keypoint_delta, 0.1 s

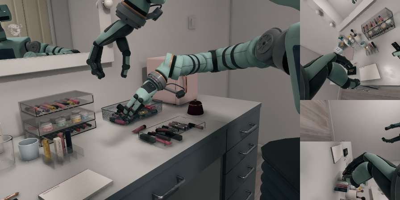R -68 226 725, -58 80 12, -42 -17 -89, 12, tips 13 25 104, 17 50 105, 4 51 105. L -87 73 553, 0 100 0, 99 0 -15, 38, tips 12 -14 104, 18 -65 105, 4 -65 105. Camera 365, -1 24 97, 100 4 0

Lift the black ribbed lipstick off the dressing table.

R511501489464474490477478511t504532484i499476488m500488495 L499495510503500497495499504t500500501i500500500m500500500
